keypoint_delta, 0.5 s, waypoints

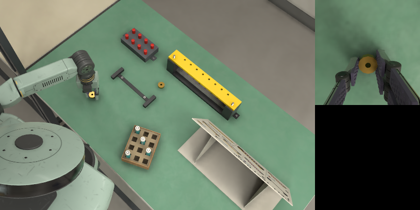R -237 1344 692, 0 100 -1, 100 0 5, 27. Base. Camera 1367, 3 90 43, 100 -3 0

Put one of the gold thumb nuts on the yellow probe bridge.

R573430489527501500473501504 B500500500
